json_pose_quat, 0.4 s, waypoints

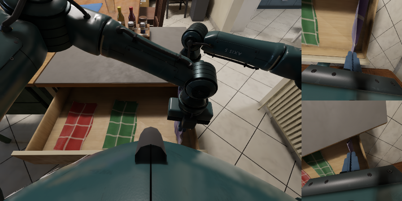R 492 -127 772, 0 0 -100, -14 -99 0, 2. L 312 -103 771, 0 0 -100, -15 -99 0, 2. Base. Head 0 52. Camera 104 0 1180, 62 0 -79, 0 -100 0
{"right": {"position": [0.492, -0.127, 0.772], "rotation": [0.001, 0.998, -0.070, 0.000], "gripper": 0.002}, "left": {"position": [0.312, -0.103, 0.771], "rotation": [0.000, 0.997, -0.073, -0.002], "gripper": 0.002}, "base": [0.000, 0.000, 0.000], "head": [0.000, 0.908]}

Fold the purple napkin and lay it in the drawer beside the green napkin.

{"right": {"position": [0.493, -0.127, 0.761], "rotation": [0.001, 1.000, -0.003, 0.000], "gripper": 0.003}, "left": {"position": [0.310, -0.127, 0.759], "rotation": [0.000, 1.000, -0.003, -0.002], "gripper": 0.003}, "head": [0.001, 0.908]}
